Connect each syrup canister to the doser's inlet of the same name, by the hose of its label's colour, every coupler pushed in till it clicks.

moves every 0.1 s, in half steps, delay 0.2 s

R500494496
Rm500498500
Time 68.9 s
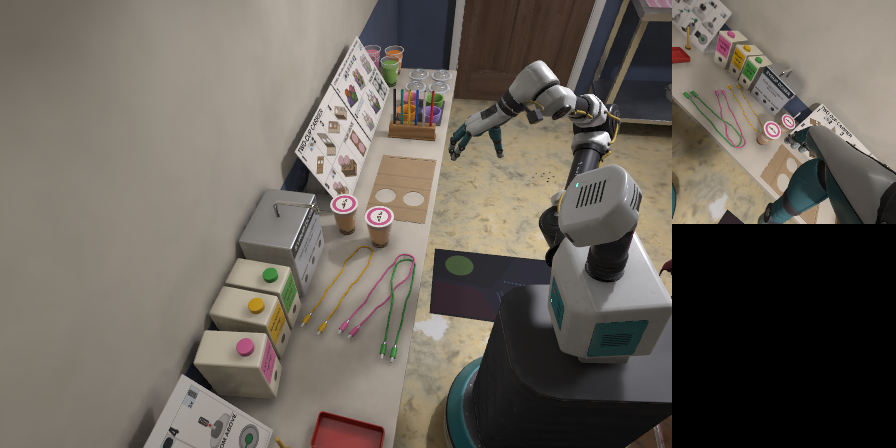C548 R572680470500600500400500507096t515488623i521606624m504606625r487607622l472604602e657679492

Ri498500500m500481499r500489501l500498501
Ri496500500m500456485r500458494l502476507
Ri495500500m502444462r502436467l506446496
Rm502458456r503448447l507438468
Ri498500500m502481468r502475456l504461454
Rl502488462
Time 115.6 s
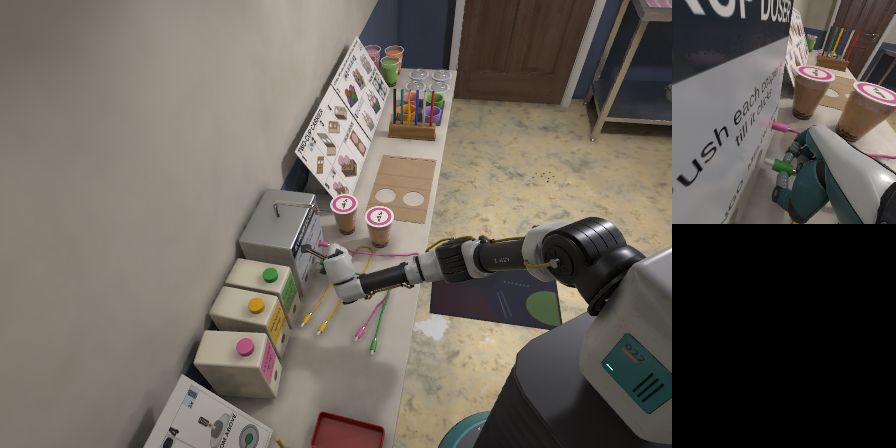C548 R463765450457589515534500594003t518534606i518558608m506545562r490543555l478542551e552705403

hold
hold
hold
R504496500
R504494500
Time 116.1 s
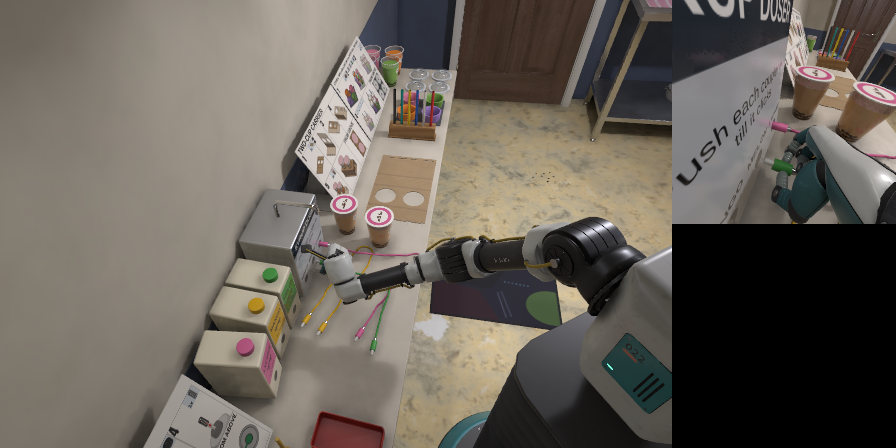C548 R463765450457589515534500594003t518534606i519559608m506545562r490543555l478542551e552705403

hold
hold
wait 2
R497496499
R495494498500498500500
R493494499
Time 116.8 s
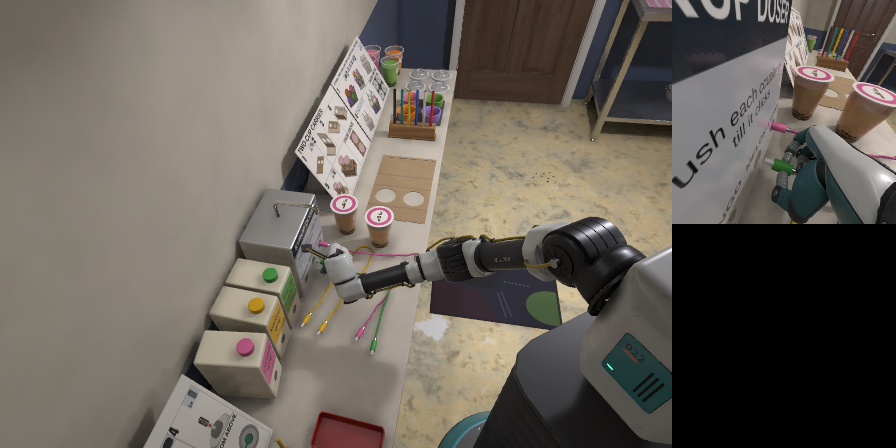C548 R463765451457589515534500594003t518534606i519559608m506545562r490543555l478542551e552705403

R491494500
R491496500
R493496499
R495494498
R495492498501502502500
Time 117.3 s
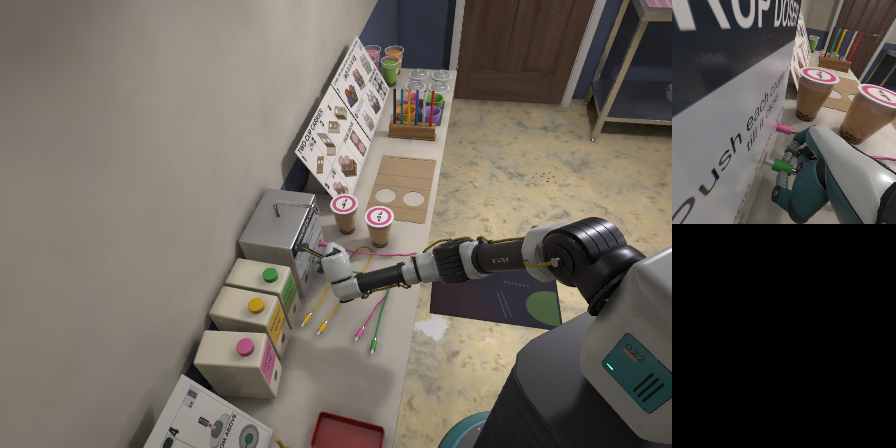C548 R461765451457589515533500594003t518534606i519559608m506545562r490543555l478542551e550705402

R495490498502502504500t501508496i501490494m500500501
R495490498t501510495i501488493
Rt502512494i502486492
Rt502514493i503485491
Rt503515491i504483489
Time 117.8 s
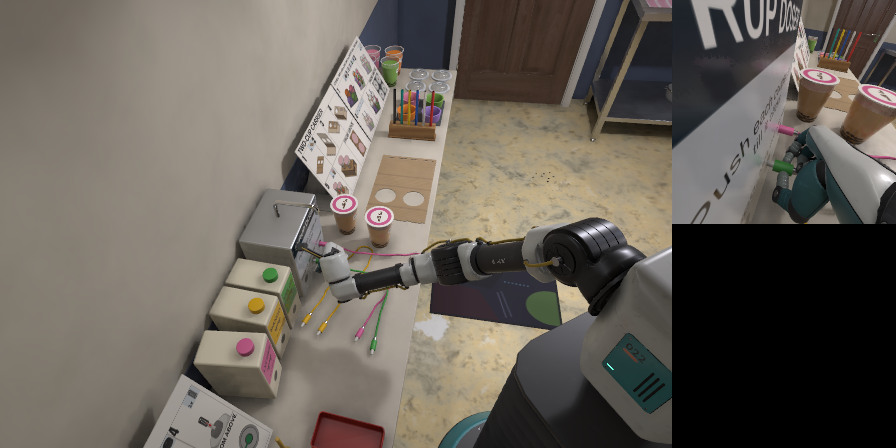C548 R460764451456589516534500594003t517534606i518559608m506545563r490543555l478542551e549705401

Rt503517490i504482488
hold
R495492498501500502500
R492492498500500504500
R488492499501500506500
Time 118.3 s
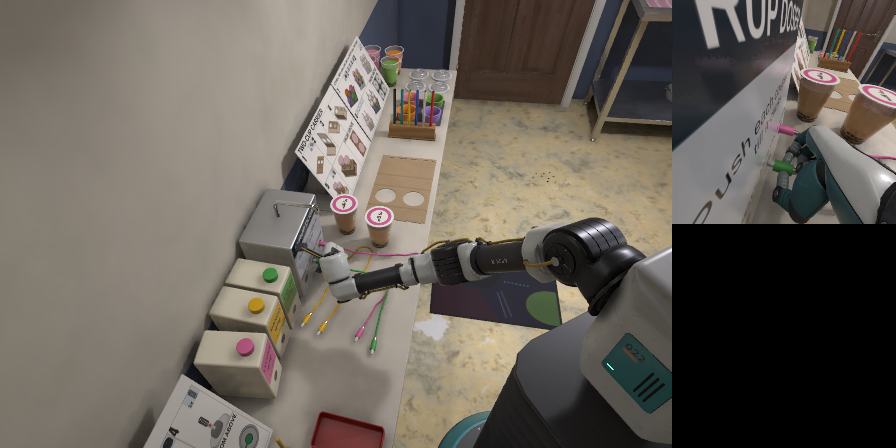C548 R459764451456588516534500594003t517534605i518558608m506545563r490543555l478542551e549705401

R488492499503500505500
R486490499503500505500
R484490500502500508500
R482490501
R479490500503498505500t504519489i504481488
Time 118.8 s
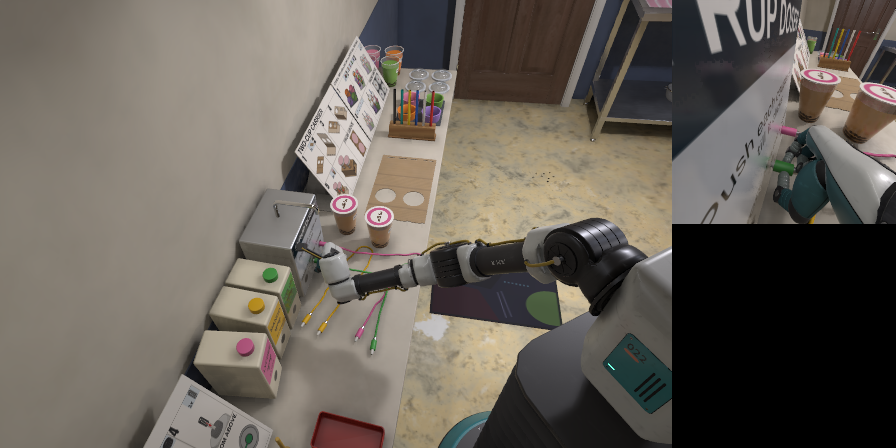C548 R458764452452586518535500594002t516535605i518558607m506545563r490543555l478542551e548705399

R478490501503498505500
R481490499
R483490498502498504500
hold
hold
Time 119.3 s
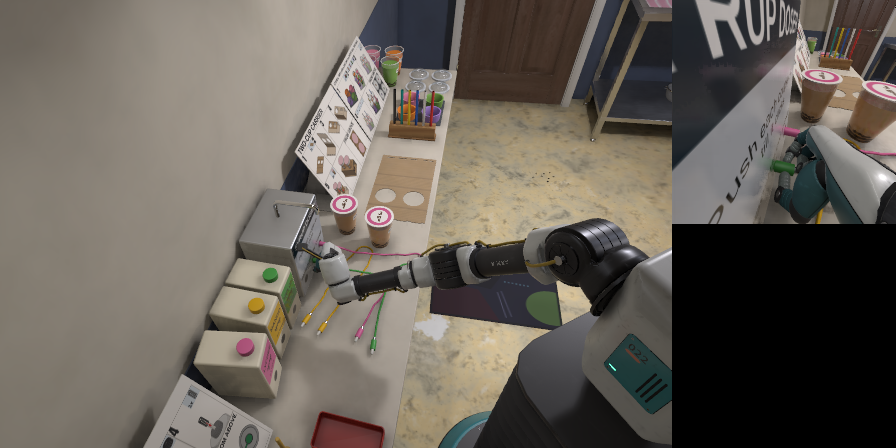C548 R457764452450585519535500594002t515535605i518558607m506545563r490543555l478542551e547705398

R489490497
R493492495t505518490i504481489
Rt504512495i503487493m500499502r500499502l500499501
Rt502502499i500499498m500500506r500498507l501498505
Rt502494500i499508500m500499510l500499506
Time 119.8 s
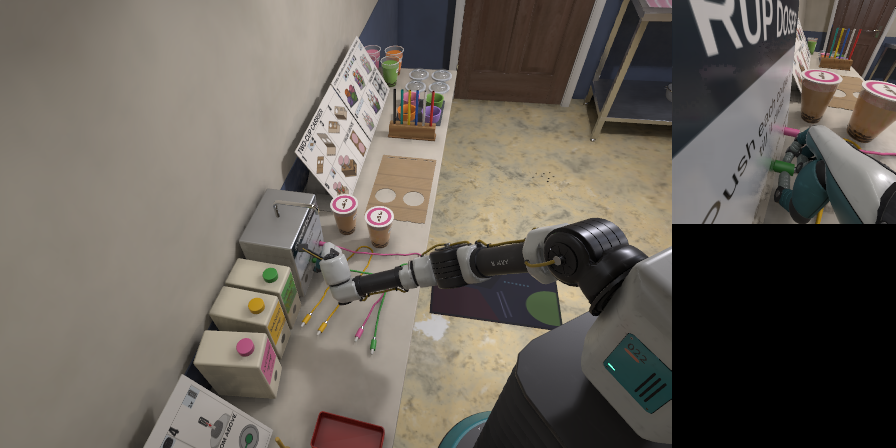C548 R457764452450585519535500594002t516535605i518559607m506545563r490543556l478542551e548705399

R491492496t502493501i499509500m500499509r500498508l501498507
Rt501491502i499508500m500499504r500499506
Rt500495501i499504500m500500504r500499505
Rt500498500i500500501m500500504r499500505l500500501
Ri500498500
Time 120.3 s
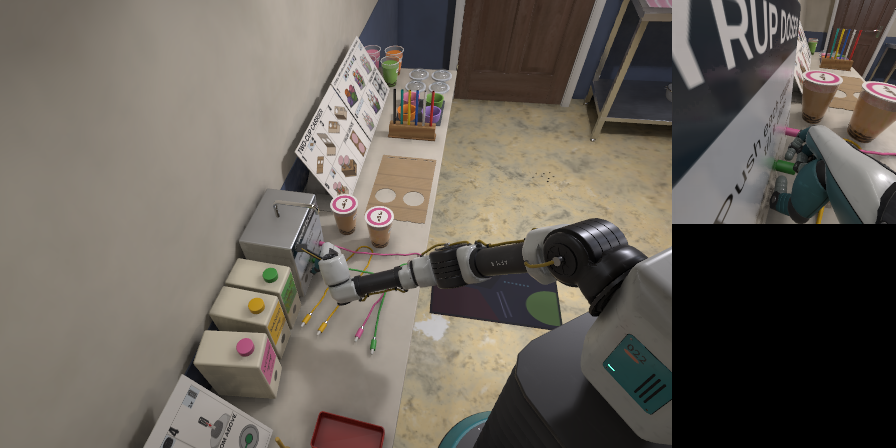C548 R456763451450584519534500594015t517526607i517569607m506543572r490540565l479539559e547705399

R497496499m499501504
R497494499m499501504
R500490500r500501501
R505484502498500501500
R514478506496496500500r501500499
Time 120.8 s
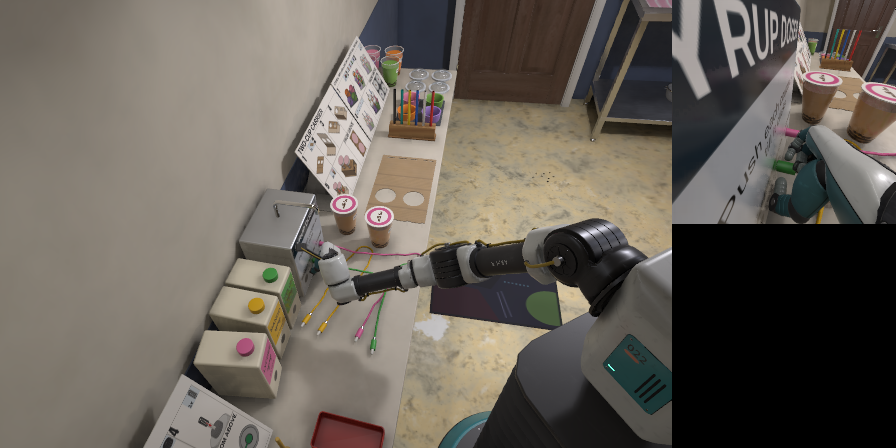C548 R456762451449584519534500594015t517526606i517568608m506543575r490540569l479539559e548705400

R525472509494490501500m500500499r500500498
R539474518489484501500r500500498
R546478518484478500500m500500498r500500498
R539484497483472498500t500501500
R530488468488468495500
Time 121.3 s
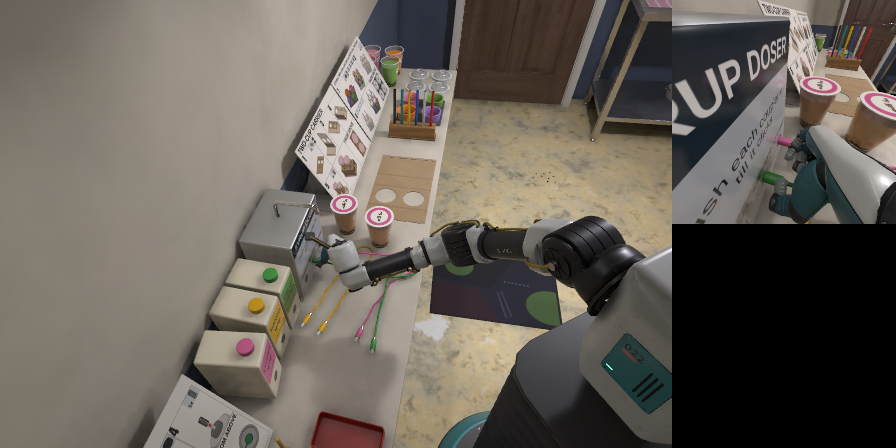C548 R463757455448585506524508597015t517526606i517568608m506544575r490540567l479539559e561696418

R520492437496466493500t500503499i500497499m500500499r500500499l500500499
R513492414501464493500t499500500i500499500m501500500r500501500l501500500
R509492402502464495500t500502499i500497499m500500499r500500499
R508492405503464494500t500499500i500500501m500500501r500500501l500500501
R510494404503464494500t500500501
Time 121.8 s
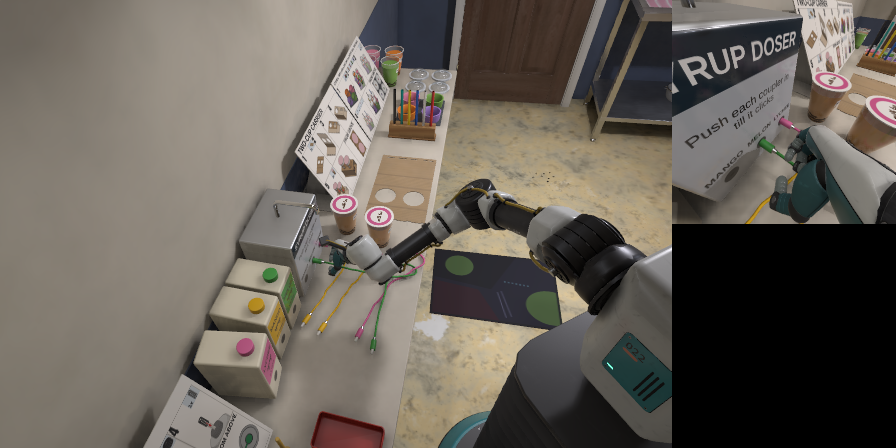C548 R468755437453587487493511599012t517528606i517566607m506543574r490540566l479539559e568684429

R510494401503464494500m500500501
R511496403503464494500
R511496410502464495500
R517502427503464496500
R524510444503464496500
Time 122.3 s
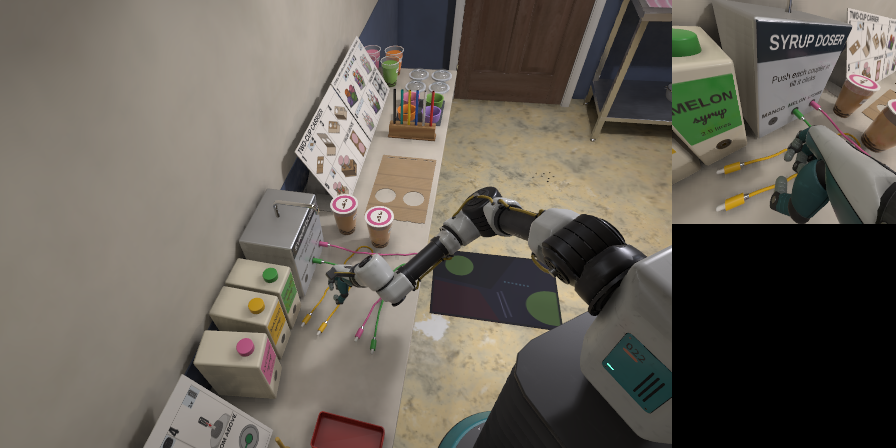C548 R471755411465590476462509592012t517528607i517566608m506543574r490540567l478539560e572691426

R531518465501466497500
R536520478501464497500
R540522485501464497500
R540524485501464497500
R538522486501466497500
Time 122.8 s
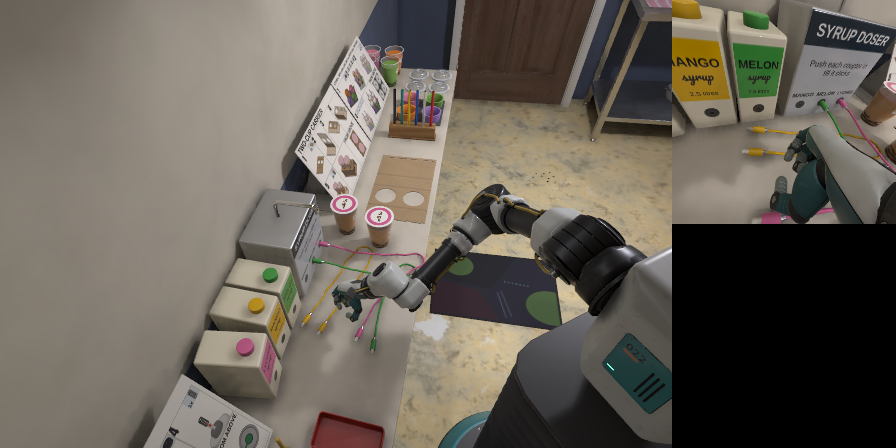C548 R480760402477592468434509574012t517528607i517566608m506543574r490540567l478539560e578687429

R536520487499468498500
R527514490500476500500
R519508492500484500500
hold
hold
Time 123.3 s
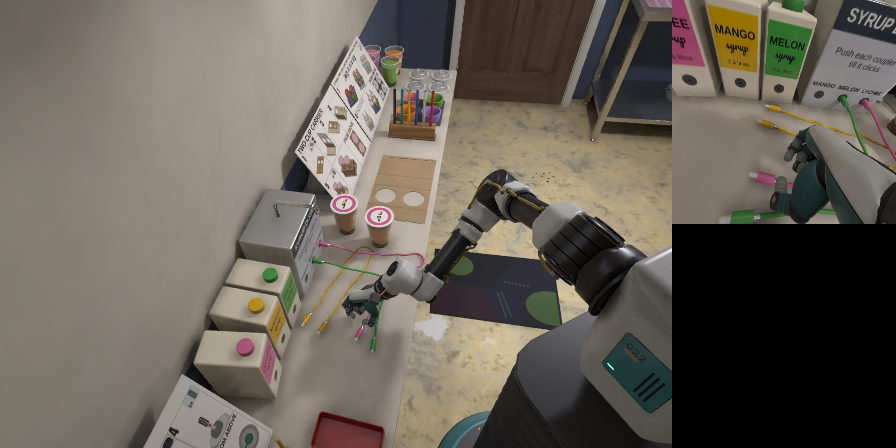C548 R489765399486592464417509556012t517528607i517566608m506543574r490540567l478539560e581681433

R499498498
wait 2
R499504494500498496500
R498512488499496494500
R497522481496496493500
R496526480495496491500
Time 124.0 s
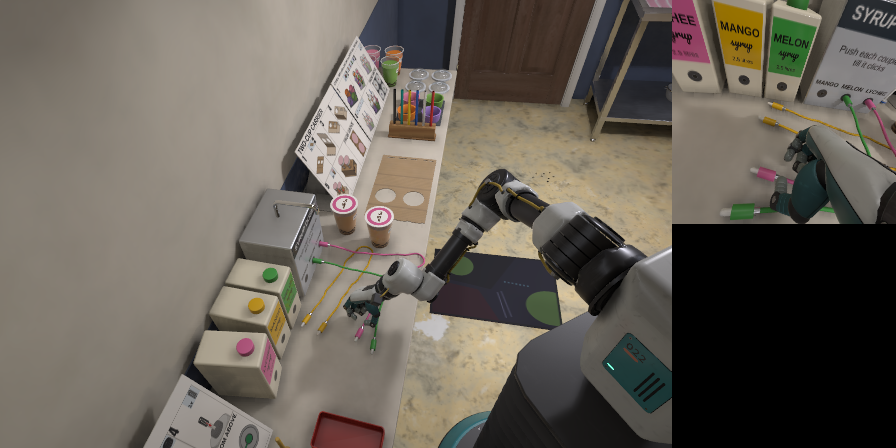C548 R489766398489592463417511554012t517528607i517566608m506543574r490540567l478539560e582684431

R498524483498496492500
R498520488500498496500
R498514492
R497508495500500500500
hold
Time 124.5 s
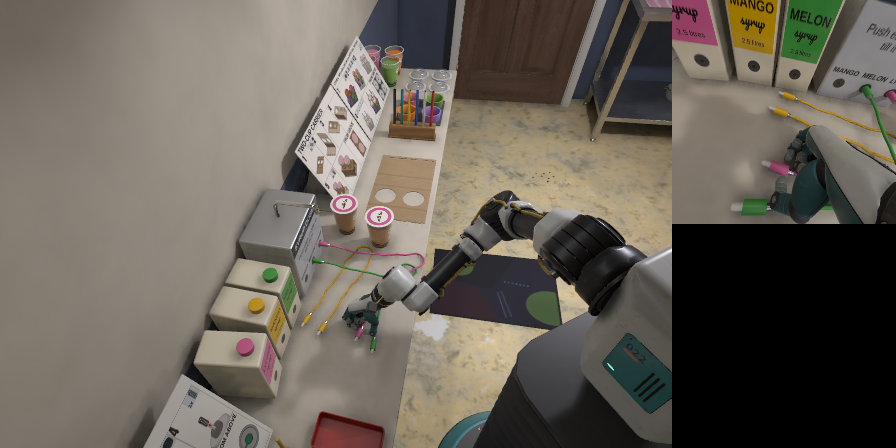C548 R488773394495592460416517551012t517528607i518566608m506543574r490540567l478539560e584695424

hold
Rt500505500i500496501
hold
Ri500496501
Rt500503500i500496501
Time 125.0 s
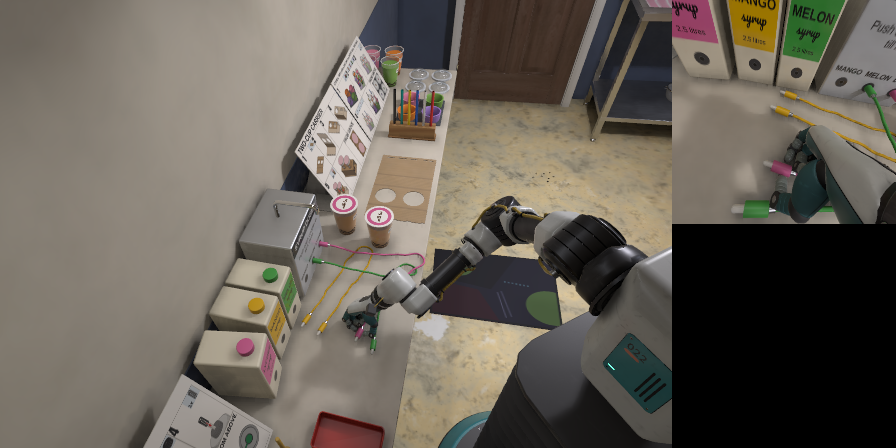C548 R488774394494592460416517551007t517531607i518562607m506543574r490540567l478539560e584696424

Ri500496501
Rt501500498i501498499r500500499
Rt502508495i502492495m500500497r500500497l501500498
Rt502516490i503486490
Rt502517490i503484490m500500497r500500497l501500497
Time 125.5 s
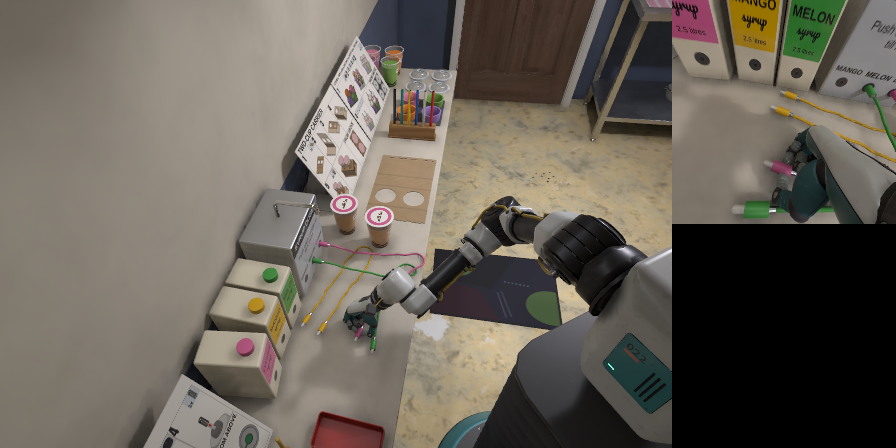C548 R488774394495592460416517551003t518533605i519559606m506543573r490540565l479539559e584696423

Rt502518490i503483490m500500497r500500497l501500497
Rm500500497r500500497
R502494499m500500497r500500497l500500498
R502484499m500500497r500500497l500500498
R499464498t501515492i503484491m500500497l500500498
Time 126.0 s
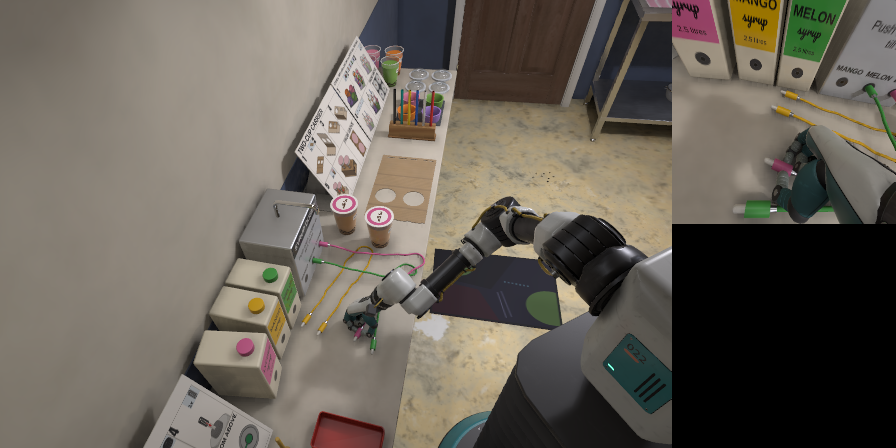C548 R488773394495592460416517551002t518535605i518559607m506543569r490540561l479539555e584696424

R501450497t501511494i503488493m500500497r500501497l500501498
R501452497t500506497i501492496m500500497l500501498
R500464496m500500497r500501498l500501498
R500480496m500501498r499501498
Ri501492496l500501499
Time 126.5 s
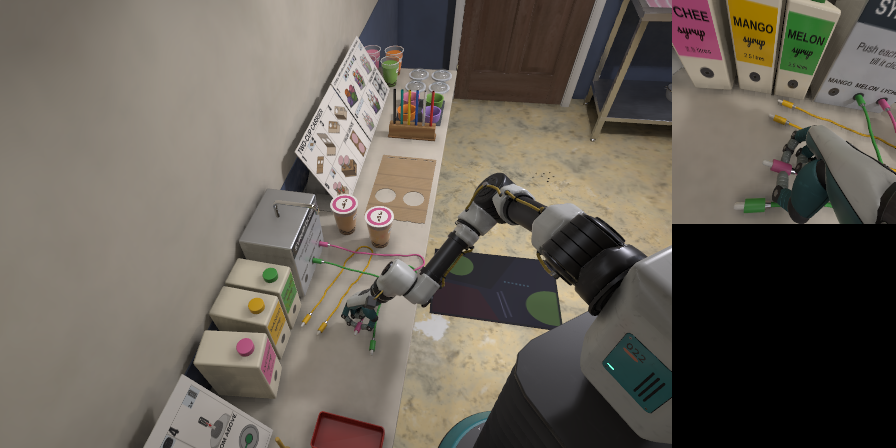C548 R488764394495592460416517551003t517534606i519559607m506544564r490541557l479540552e577681433

R499496498
Rm500501500r500502499
hold
hold
hold
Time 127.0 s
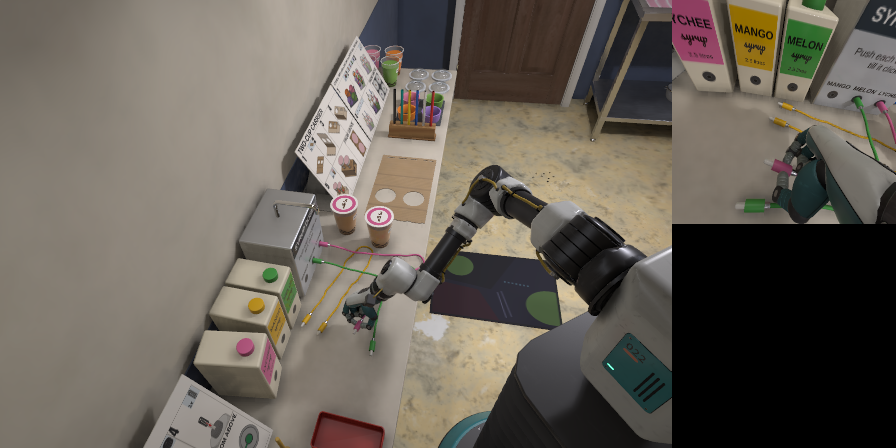C548 R488763394495592460416517551003t517534606i518559607m506545563r490543556l478541551e576679433

hold
R499498498
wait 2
R501498497
hold
R497498495500502500500
R492496486501508502500
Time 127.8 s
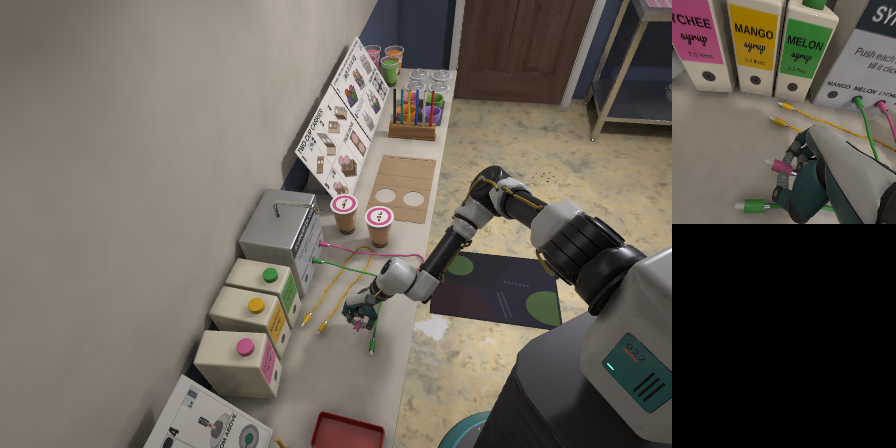C548 R488763394495592460416517551003t517534606i518559607m506545563r490543556l478541551e577679433

R487494471504516503500
R480492454504524503500
R472490444503530505500t501508497i502490495
R470490441505534504500t501507497i502491495
R469492442505536504500t501509496i502490494
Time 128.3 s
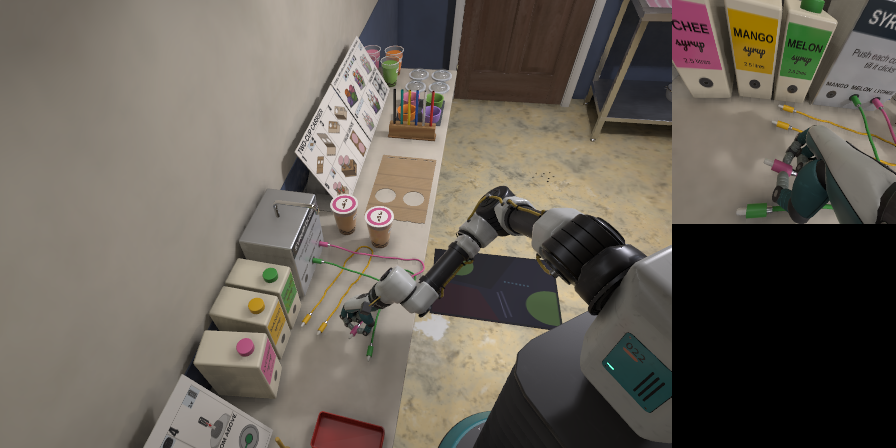C548 R484762387487592463424515563003t517534606i518559607m506545563r490543556l478541551e582701419

R467492447505536504500t501511495i502488493
R465494453505536504500t502513493i503486491
R465494455506536506500t502515492i503485490
R464494458506536506500t502517491i504483489
R465494460505534504500t502516492i504484490
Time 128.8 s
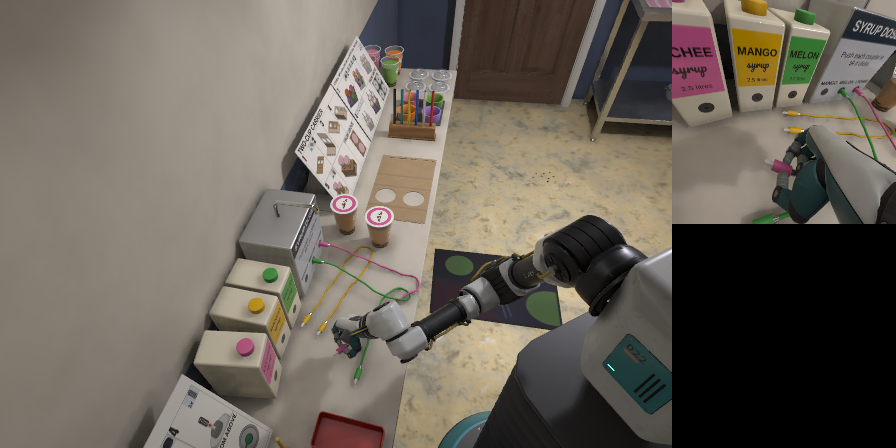C548 R475761374473592473448510585003t518534606i518558607m506545563r490543556l478541551e577722386

R463496461505534504500t501514493i502486491
R461496462506536506500t501511495i503488493m500500499l500501499
R459496465504536507500t500506497i501492495
R457498471503534505500
R454502477505534504500t502507497i497492495
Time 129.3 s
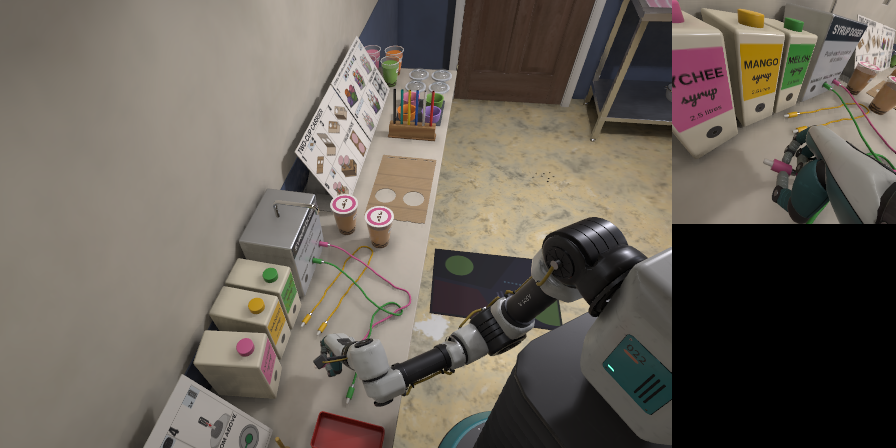C548 R464760364462591488478504597003t517534606i523558607m506545562r490543555l478542551e564724361

R451502481505534504500
R450504484503530505500
R454510486502524504500m500500501l500500501
R460514494502516504500t502508496i502490494
R468514499t502510495i502489493
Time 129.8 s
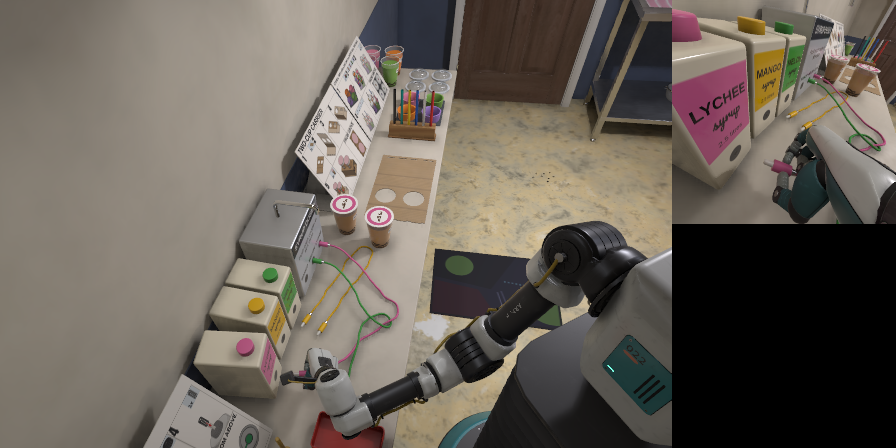C548 R449762359456590504510500600004t517534606i519559607m506545562r490543555l478542550e546716347

R478510501500502500500t502512494i502487492
R488502499t502514493i503485490
R496498500t502513494i502486491
Rt502509497i500490494m500500499l501500499
Rt501507497i501492495
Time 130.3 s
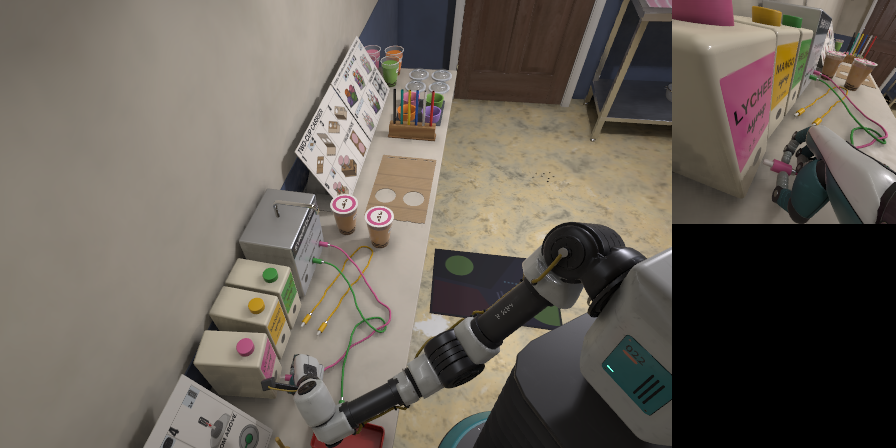C548 R443765360456590506513500599003t517534606i520558607m506545563r490543556l478542551e538710345

Rl501500500
hold
hold
hold
hold
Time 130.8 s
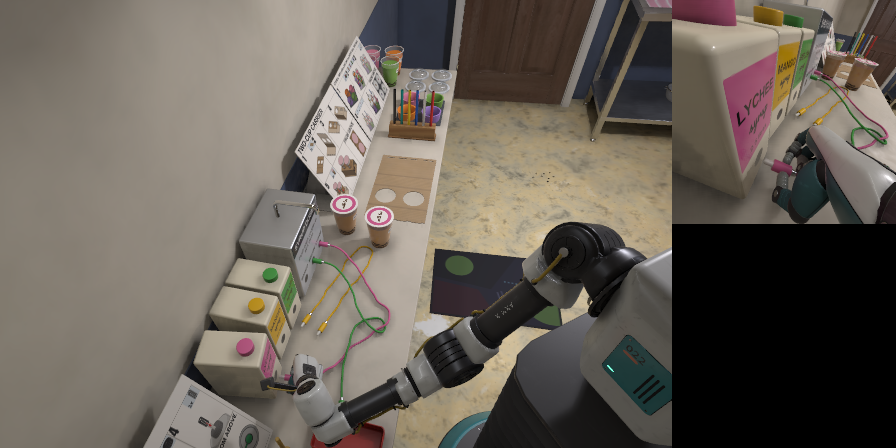C548 R443765360456590506513500599004t518534606i518559607m506545562r490543556l478542551e538710345

R504496500
hold
hold
hold
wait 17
R502494499
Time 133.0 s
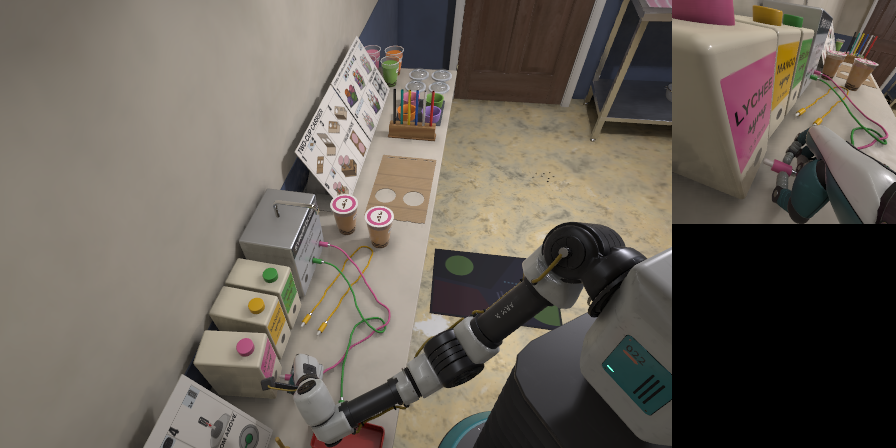C548 R443765360456590506513500599004t518534606i518559607m506545562r490543556l478542551e539710345

R497492499500502500500t501506498i502491494m500500501
R493492499
R493492499500502500500
R494494501500502500500
R491494500
R493494499501502502500
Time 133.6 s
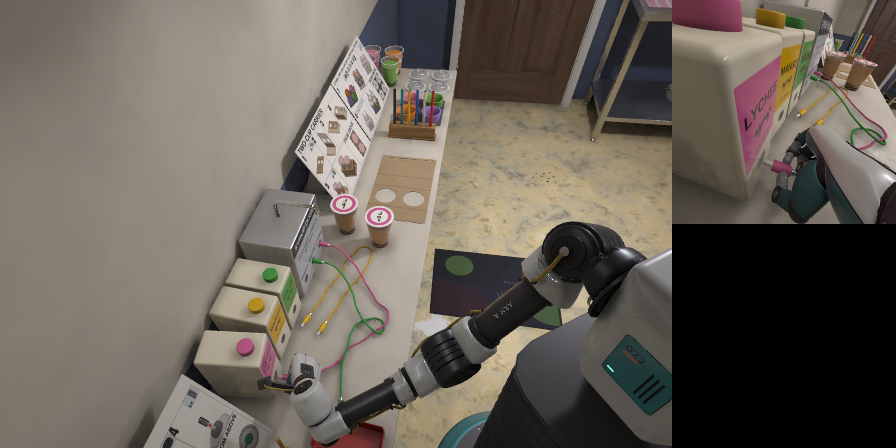C548 R441764360456590506515500599004t518533606i518559607m506545563r490543556l478542551e536708344

R495490498
R496488497501502502500t501508497i502490494
R495488496500504504500t501510496i502488493
R495490496t501512495i503487492
Rt502514493i503485490
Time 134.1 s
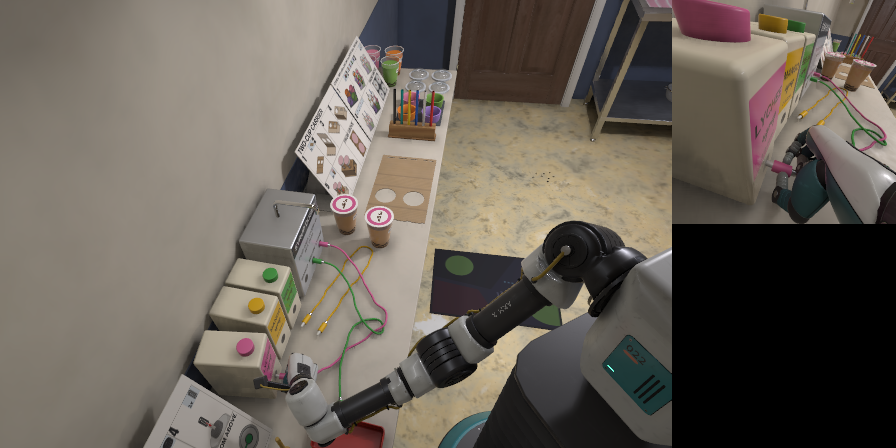C548 R439763360455589508517500599004t518533606i518559607m506545563r490543556l478542551e534706343

Rt502516492i504484488
Rt503517491i504482487
hold
hold
R496492497501500502500
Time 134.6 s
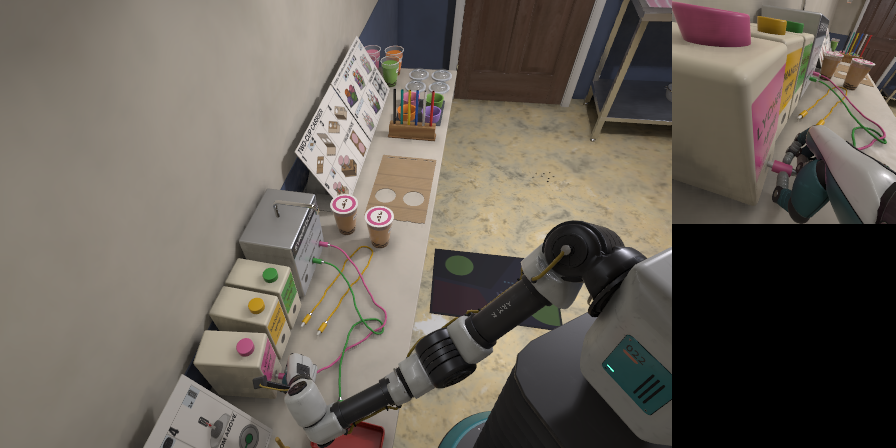C548 R439763360454589508517500598003t517534606i519559607m506545563r490543556l478542551e534706343

R492492498502500504500
R490490499501500506500
R489490497
R487490498501500506500
R487488498501500506500
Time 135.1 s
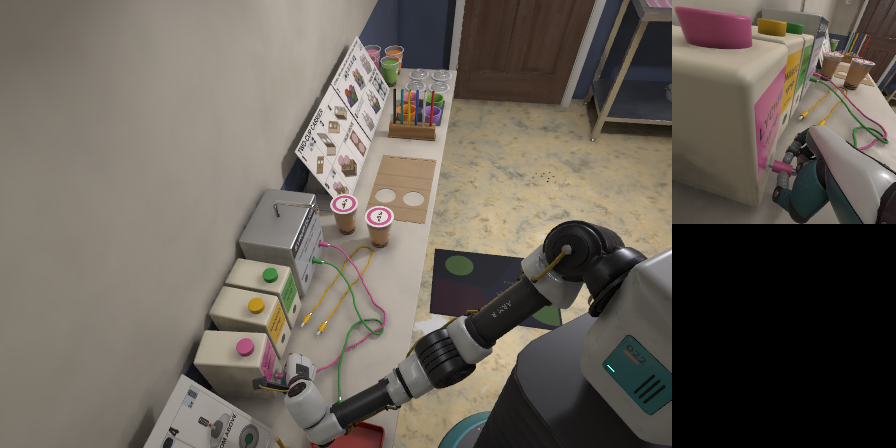C548 R438763360453588509518499598003t517534606i519559607m506545563r490543556l478542551e533705343

R485488497499500507500
R483488498499500507500
R482486496501500506500
R484486495501500506500t504519489i504481489
R482484496501500506500
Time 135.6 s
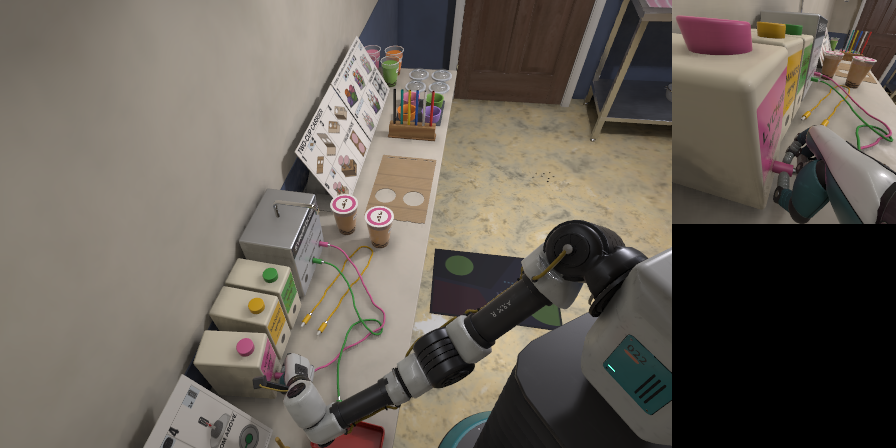C548 R436763360449586510519500598003t516534606i518559607m506545563r490543556l478542551e532704343

R482484496
R482486496500498504500
hold
R485486497
hold
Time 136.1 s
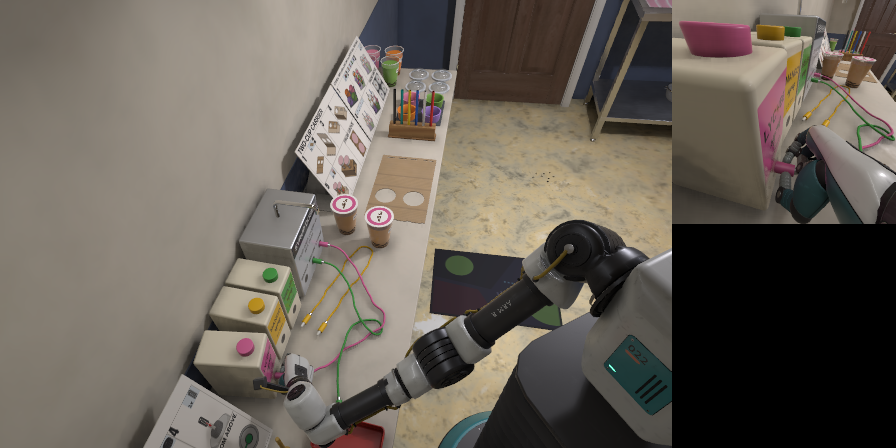C548 R436763360447584510519499598003t514535605i518560608m506545563r490543556l478542551e532704342

hold
R486486496
R493486495i504480487
R494486497t506516491i504483489m500500501r500500501l500499501
Rt504506497i501493494m500499505r500497503l501498503
Rt503495501i499504498m500498510r500496506l501499505
Rt503492500i499508499m500499509r500498509l501498505
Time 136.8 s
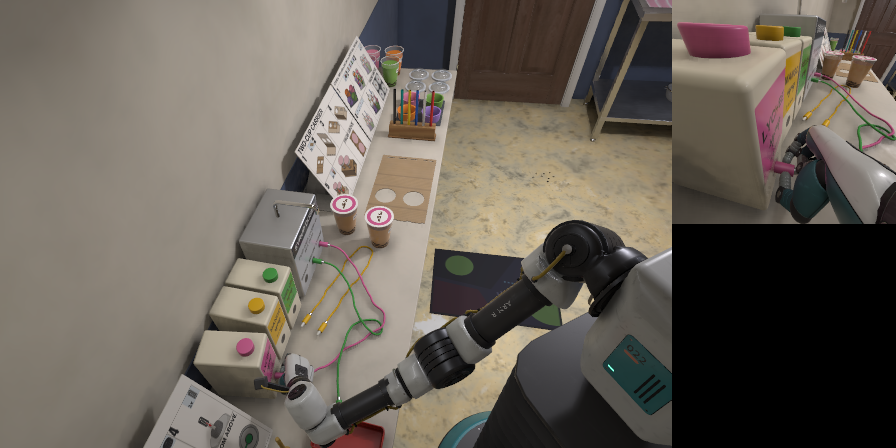C548 R436763360447584510518500598003t514535606i518560608m506545563r490543556l478542551e533705343

Rt502491501i499508500m500498504
R504498498m500500502l500500502
Ri500501500m500500502r500500502l500500502
Rm500501502
R504494498i500499500l500499502
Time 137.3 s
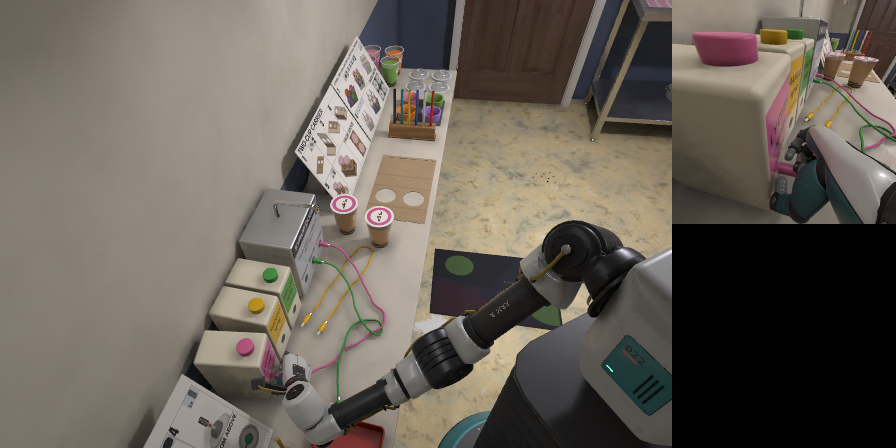C548 R434762360446584510518500598014t517526606i517569608m506543573r490540565l479540557e532705343

R504492498
R504488500
R507484501
R513478500500498500500
R524470498500494500500t500501500
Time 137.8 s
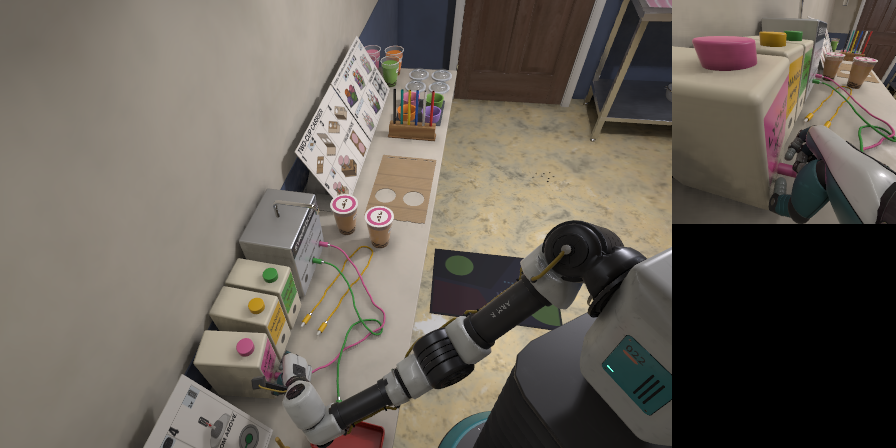C548 R435760360446584510518500598015t517526606i517568608m506543574r490540566l478539559e533706343

R533468503502486499500
R539472509501478497500i500499500
R537482523503472496500
R532492537503468496500
R526498548503464496500
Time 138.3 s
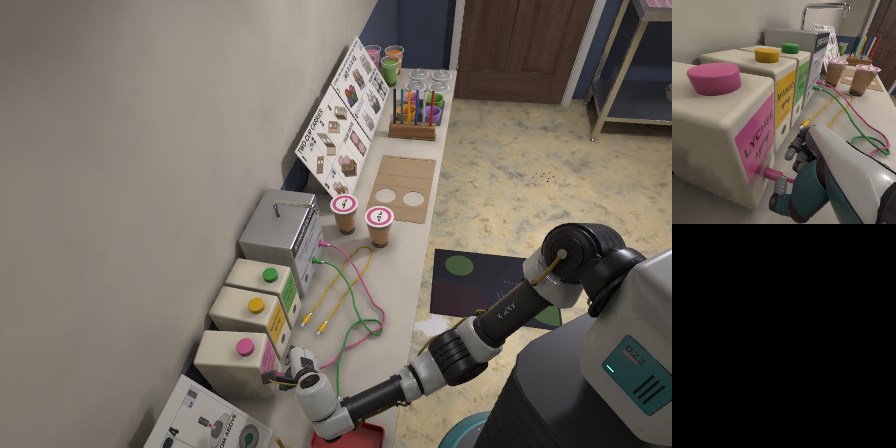C548 R443754362447585502502499600014t517527607i517567608m506543574r490540566l478539559e546716351

R523500551503464496500
R524502553503466496500
R524502553503466496500i500499500
R521500552503464496500t500501499i500498499r500500499
R520500550503464496500t500504499i501496499m500500498r500501498l501500499
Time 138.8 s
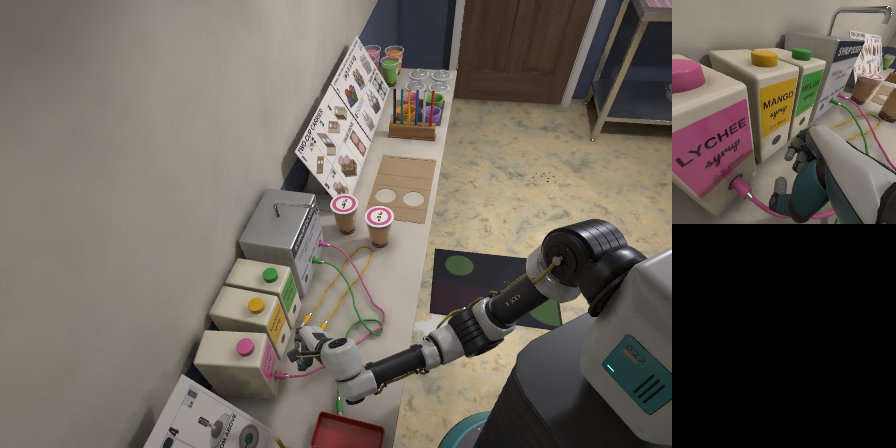C548 R449755374452587489473497596014t517527607i517567608m506543574r490540566l478539559e559721372

R521502552502466495500t500501500i500498500m500500499r500500499l501500500
R521502552502466495500i500501501m500500501r500500501
R521502552503466496500m500500501r500500501l500500501
R523504551503466496500i500501500m500500501
R522508549503466496500
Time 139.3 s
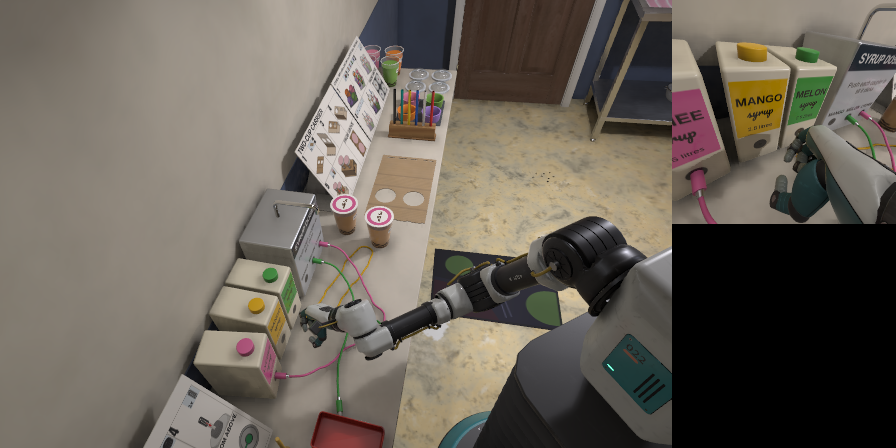C548 R455756388461589476443497582011t517528606i518565608m506543574r490540566l479539559e568714399

R520512550501466497500
R519520549500470496500
R518526545502472495500
R515524535503478496500
R511516524502484499500
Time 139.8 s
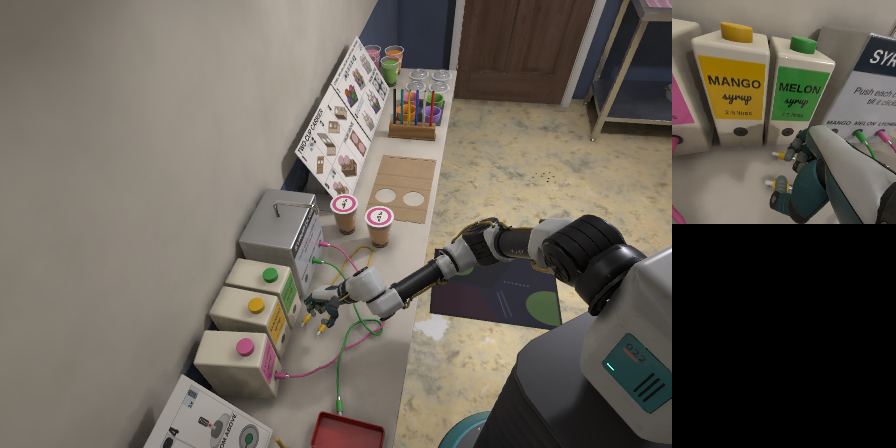C548 R461761401473591467421499561012t517528606i518566608m506543574r490540566l479539560e571700418

R507508512
R502500504
R500498500500500500500
hold
hold
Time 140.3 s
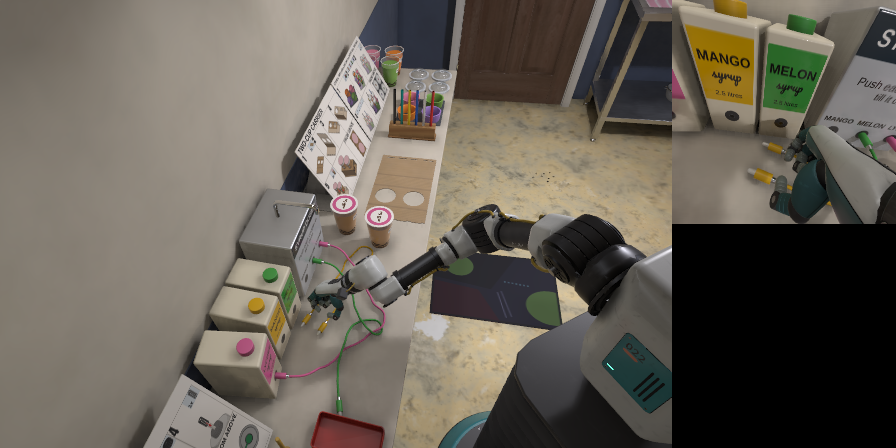C548 R463764406478591466415499553012t517528606i518566608m506543574r490540566l479539560e572698420

R499502494
R499510489
R498518480502498499500
R498526476
R497526477
